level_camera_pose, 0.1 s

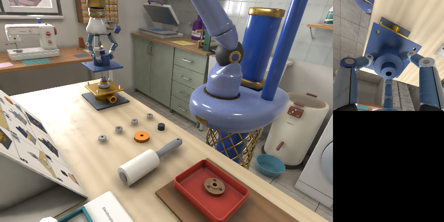R -255 218 833, 0 100 0, -83 0 -56, 57, tips 0 -36 146, 33 19 146, -31 18 146. Base. Camera 410, 3 48 88, 100 -6 0
R436554458500600500417500444057t500500500i500500500m500500500 B500500500

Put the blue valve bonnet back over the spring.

R436556458500600500417500444043t500526490i465480483m533482483
